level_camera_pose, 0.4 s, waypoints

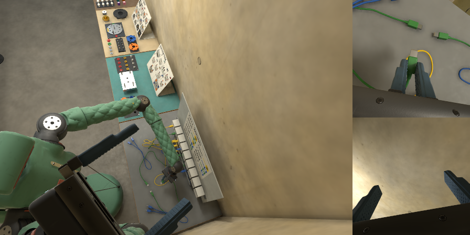R -2 252 51, 76 0 65, 60 36 -71, 110. L 57 1511 231, -38 87 -32, -65 0 76, 15. Base. Camera 2463, 9 89 45, 100 -10 0
R500563263576500565560536429110 L514878308462587468435500576015 B500500500

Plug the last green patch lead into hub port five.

L514876314484587453405500533000
